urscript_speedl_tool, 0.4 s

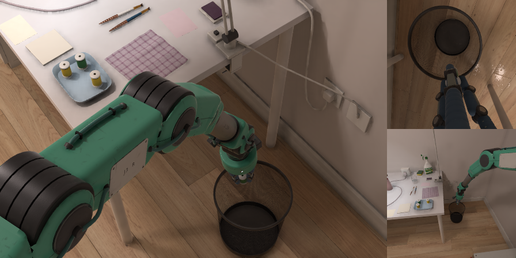R 100 1486 867, 11 98 16, 12 15 -98, 26. Camera 1935, -3 82 58, 100 3 0

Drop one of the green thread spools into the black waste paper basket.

speedl(in_tool([0.046, -0.002, 0.211, 0.07, 0.06, 0.00]), a=5)
rq_move(220)
